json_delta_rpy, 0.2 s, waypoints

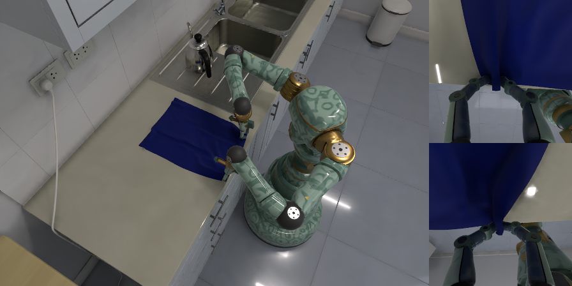R 288 -85 876, -12 12 -99, -71 -71 0, 0, tips 0 -6 93, 0 3 92. L 413 57 860, 12 -12 -98, -71 -71 0, 9, tips 0 3 96, 0 -18 96. Camera 602 538 1869, -15 -53 -84, -96 28 0

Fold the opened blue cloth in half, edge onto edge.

{"right": {"position": {"x": 0.0, "y": -0.1, "z": 0.0}, "thumb": {"thumb_x": 0.0, "thumb_y": 26.9, "thumb_z": -23.9}, "index": {"index_x": 0.0, "index_y": -31.7, "index_z": -37.1}}, "left": {"position": {"x": 0.5, "y": 0.3, "z": -3.6}, "rotation": {"roll": 0.1, "pitch": 0.1, "yaw": 0.0}, "grip": 0.09, "thumb": {"thumb_x": 0.0, "thumb_y": -4.0, "thumb_z": 0.0}, "index": {"index_x": 0.0, "index_y": -1.8, "index_z": 0.8}}}
